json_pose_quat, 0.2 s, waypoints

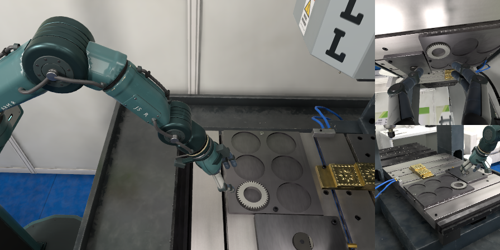R 700 27 324, 55 4 -83, 3 100 6, 50, tips 0 -33 122, 10 32 123, -10 32 123. Camera 615 -370 929, -3 68 -73, 100 3 -1
{"arm": {"position": [0.700, 0.027, 0.324], "rotation": [0.286, 0.024, 0.957, 0.026], "gripper": 0.050, "thumb": [0.000, -0.033, 0.122], "index": [0.010, 0.032, 0.123], "middle": [-0.010, 0.032, 0.123]}}

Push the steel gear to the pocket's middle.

{"arm": {"position": [0.680, 0.025, 0.345], "rotation": [0.269, 0.025, 0.962, 0.025], "index": [0.010, 0.031, 0.123]}}
